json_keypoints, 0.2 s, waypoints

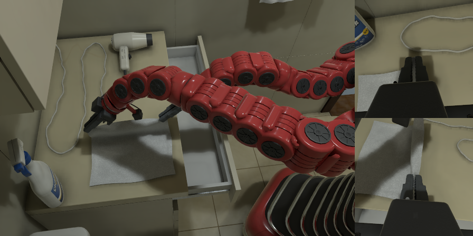R 619 328 223, 49 54 -68, 74 -67 -1, 3. L 777 499 223, 49 43 -76, 66 -75 0, 5. Camera 248 731 992, 35 -45 -82, -79 -61 0
{"right": {"points": [560.5, 262.6, 304.9, 610.8, 335.4, 223.0, 627.6, 320.0, 222.9]}, "left": {"points": [718.1, 447.5, 313.6, 785.6, 489.3, 222.7, 768.9, 508.3, 222.6]}}

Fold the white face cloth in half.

{"right": {"points": [517.8, 305.1, 305.4, 568.7, 377.2, 223.5, 584.7, 362.6, 223.4]}, "left": {"points": [686.0, 492.2, 321.0, 745.7, 531.1, 223.6, 727.2, 550.0, 223.4]}}
